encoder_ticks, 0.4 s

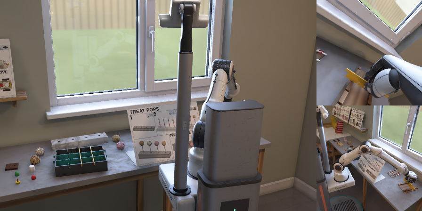R joints 35 42 79 38 30 -71, 748 -363 80, 11 -2 -99, 99 -12 11, 0, tips 21 56 176, 34 75 178, 8 76 177, -14 59 80, -31 59 72. Torso joints 481. Base. Camera -1197 548 832, 92 -24 -30, -25 -97 2
2442,2528,2949,2483,2390,1236,0,21,56,176,34,75,178,8,76,177,-14,59,80,-31,59,72,481,0,0,2048

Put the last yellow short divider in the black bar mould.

2443,2451,2930,2369,2497,1287,0,23,72,170,32,68,175,9,69,175,-14,61,79,-30,59,73,481,0,0,2048
